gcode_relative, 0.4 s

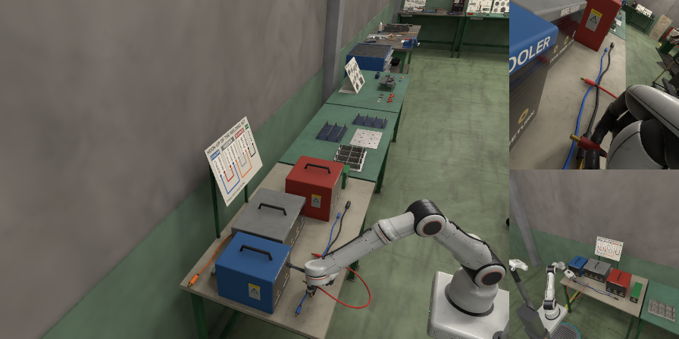R 643 157 62, 15 -3 -99, -6 -100 2, 0, tips 26 50 154, 26 80 157, 9 64 89, -14 61 79, -31 59 72. Base. Camera 353 1220 1318, 39 -76 -52, -89 -45 -3

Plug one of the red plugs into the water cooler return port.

G91 G1 X33.6 Y-0.4 Z1.4 A-0.2 B1.0 C2.5 S0.0
